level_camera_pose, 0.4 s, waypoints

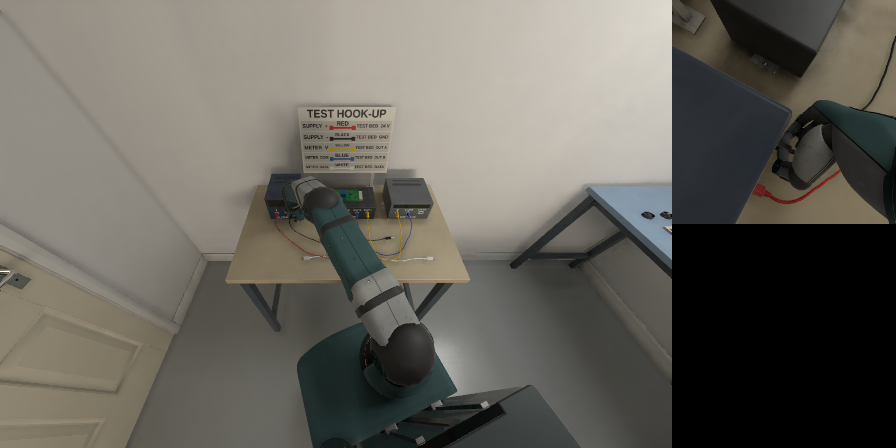R -224 800 726, -66 70 28, 71 70 -6, 1, tips 15 35 106, 18 56 109, 6 45 63. Base. Head -20 50. Camera 840, 0 76 65, 100 0 0
R444700431434570528571570494001t500500500i500500500m500500500 B500500500 E500500

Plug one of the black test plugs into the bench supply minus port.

R444700435434570528572570494000t505515492i504485489
